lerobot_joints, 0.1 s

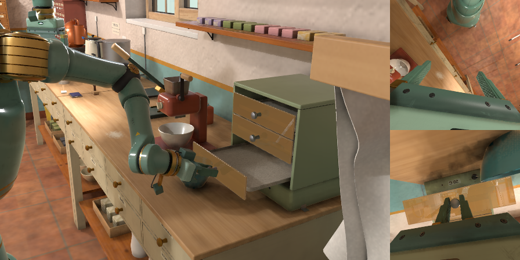R joints 78 17 138 117 153 113 21, 262 -630 965, 67 -64 -38, 70 72 1, 21. L joints 124 4 -101 85 -91 103 -136, 411 -39 1231, 0 0 -100, 0 100 0, 110. Torso joints 415. Camera -713 -860 1449, 90 26 -34, 28 -96 1
{"right_j1.pos": 78.5, "right_j2.pos": 16.9, "right_j3.pos": 137.7, "right_j4.pos": 116.5, "right_j5.pos": 153.0, "right_j6.pos": 112.7, "right_j7.pos": 21.5, "right_grip.pos": 20, "left_j1.pos": 124.3, "left_j2.pos": 4.1, "left_j3.pos": -101.2, "left_j4.pos": 84.7, "left_j5.pos": -90.9, "left_j6.pos": 102.8, "left_j7.pos": -135.7, "left_grip.pos": 100, "t1.pos": 415.1}

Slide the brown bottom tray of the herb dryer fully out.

{"right_j1.pos": 77.3, "right_j2.pos": 16.4, "right_j3.pos": 137.6, "right_j4.pos": 117.5, "right_j5.pos": 152.4, "right_j6.pos": 115.3, "right_j7.pos": 21.4, "right_grip.pos": 0, "left_j1.pos": 124.3, "left_j2.pos": 4.2, "left_j3.pos": -101.2, "left_j4.pos": 84.9, "left_j5.pos": -90.9, "left_j6.pos": 102.7, "left_j7.pos": -135.6, "left_grip.pos": 100, "t1.pos": 415.2}
